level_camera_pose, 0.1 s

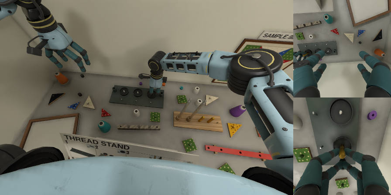R 50 559 382, 0 100 0, 15 0 99, 7, tips 19 -12 130, 19 12 130, -19 6 130, -19 -3 130. L -281 310 338, 1 100 0, -98 1 21, 80, tips 18 48 131, 19 -48 131, -19 -49 131, -19 48 131. Base. Head 5 59. Camera 622, 0 86 51, 100 0 0
R513640345500600500515500599007t500500500i500500500m500500500r500500500 L430577334501600500402501521080t500500500i500500500m500500500r500500500 B500500500 E500500

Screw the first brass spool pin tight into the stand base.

R513640344500600500536500593000t500524487i500465475m500466474r500534472 L430577334501600500402500521081
